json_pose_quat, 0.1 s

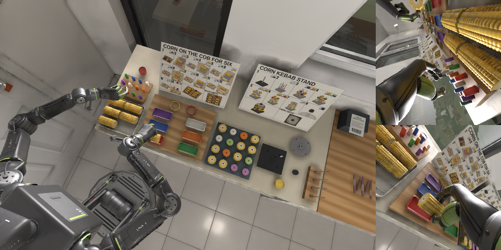R 527 -42 112, 7 -20 -98, 96 29 1, 38, tips 14 19 124, 24 73 125, 6 72 125, -10 43 56, -22 41 51. L 651 256 116, 88 9 -46, -10 99 0, 26, tips 15 -26 124, 24 -67 125, 6 -68 125, -10 -40 66, -22 -39 60. Base. Camera 454 -337 1159, 21 15 -96, 57 -82 0
{"right": {"position": [0.527, -0.042, 0.112], "rotation": [0.091, 0.595, 0.796, -0.061], "gripper": 0.038, "thumb": [0.014, 0.019, 0.124], "index": [0.024, 0.073, 0.125], "middle": [0.006, 0.072, 0.125], "ring": [-0.010, 0.043, 0.056], "little": [-0.022, 0.041, 0.051]}, "left": {"position": [0.651, 0.256, 0.116], "rotation": [0.517, -0.044, 0.854, 0.025], "gripper": 0.026, "thumb": [0.015, -0.026, 0.124], "index": [0.024, -0.067, 0.125], "middle": [0.006, -0.068, 0.125], "ring": [-0.010, -0.040, 0.066], "little": [-0.022, -0.039, 0.060]}, "base": [0.000, 0.000, 0.000]}

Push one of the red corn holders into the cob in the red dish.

{"right": {"position": [0.529, -0.041, 0.107], "rotation": [0.091, 0.593, 0.798, -0.061], "gripper": 0.023, "thumb": [0.016, 0.042, 0.119], "index": [0.022, 0.062, 0.123], "middle": [0.006, 0.062, 0.122]}, "left": {"position": [0.653, 0.257, 0.110], "rotation": [0.517, -0.045, 0.854, 0.025], "index": [0.024, -0.067, 0.126], "little": [-0.021, -0.039, 0.060]}}
